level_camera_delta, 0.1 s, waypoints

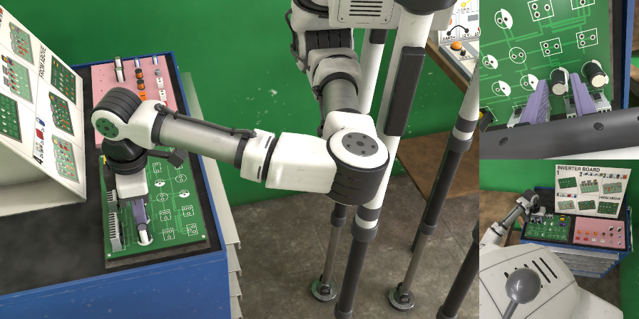R -197 726 620, -1 100 -1, 23 -1 -97, 31. Base. Camera 1732, -1 70 72, 100 2 0

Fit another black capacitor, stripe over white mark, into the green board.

R500488501500500499500 B500500500
